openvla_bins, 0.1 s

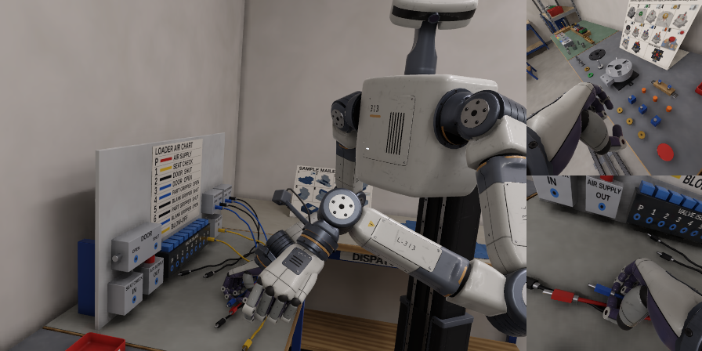R -88 378 1240, -22 96 -17, -89 -13 44, 3, tips 19 30 105, 19 52 108, 6 43 75, -10 40 66, -21 39 60. L -7 236 701, -37 87 33, 51 -10 85, 18, tips 17 -24 106, 17 -70 107, 6 -44 74, -10 -40 66, -22 -39 60. Base. Camera 574, 7 -98 -16

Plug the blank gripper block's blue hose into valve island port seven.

128 128 128 128 128 128 5 128 128 128 128 128 128 128 128 128 128 128 128 128 128 128 128 128 128 128 128 128 49 128 128 128 128 128 128 128 128 128 128 128 128 128 128 128 128 128 128
